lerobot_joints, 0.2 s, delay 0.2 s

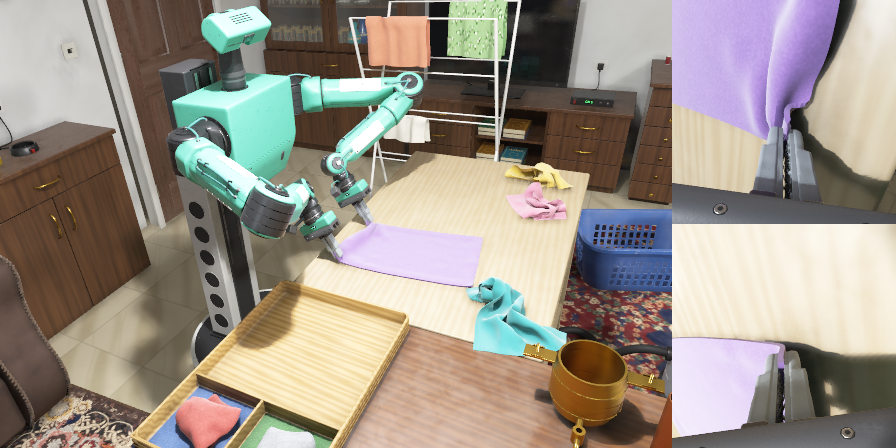R joints 88 27 -122 138 -146 86 32, 416 -100 811, 54 0 -84, -84 0 -54, 3. L joints 91 29 -127 139 32 -83 33, 414 122 809, 54 0 -84, -84 1 -54, 3. Torso joints 586. Base. Camera 1065 -1219 1668, -43 75 -51, 88 46 -7
{"right_j1.pos": 88.1, "right_j2.pos": 27.3, "right_j3.pos": -122.0, "right_j4.pos": 137.6, "right_j5.pos": -146.0, "right_j6.pos": 86.0, "right_j7.pos": 32.1, "right_grip.pos": 3, "left_j1.pos": 91.3, "left_j2.pos": 29.1, "left_j3.pos": -126.8, "left_j4.pos": 139.3, "left_j5.pos": 32.1, "left_j6.pos": -83.5, "left_j7.pos": 33.5, "left_grip.pos": 3, "t1.pos": 585.9, "forward.pos": 0.0, "left.pos": 0.0, "turn_left.pos": 0.0}

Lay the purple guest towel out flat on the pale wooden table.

{"right_j1.pos": 88.0, "right_j2.pos": 27.0, "right_j3.pos": -122.0, "right_j4.pos": 137.7, "right_j5.pos": -146.5, "right_j6.pos": 86.4, "right_j7.pos": 32.5, "right_grip.pos": 16, "left_j1.pos": 91.3, "left_j2.pos": 29.1, "left_j3.pos": -126.7, "left_j4.pos": 139.3, "left_j5.pos": 32.2, "left_j6.pos": -83.4, "left_j7.pos": 33.4, "left_grip.pos": 16, "t1.pos": 585.9, "forward.pos": 0.1, "left.pos": 0.0, "turn_left.pos": 0.0}
